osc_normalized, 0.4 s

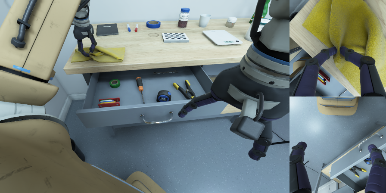R 284 12 258, 0 0 -100, 0 100 0, 126, tips 0 -74 146, 0 74 147. L 378 631 187, 1 25 -97, 100 9 3, 1, tips 0 11 146, 0 -7 147. Camera 98 52 495, 53 42 -74, 62 -79 0

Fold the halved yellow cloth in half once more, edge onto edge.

[0.000, 0.000, 0.000, 0.000, 0.000, 0.000, -1.00, 0.000, 0.000, 0.000, 0.000, 0.000, 0.000, 0.002, 0.001, 0.032, 0.000, 0.000, 0.000, 1.00, 0.000, 0.000, 0.000, 0.000, 0.000, 0.000]
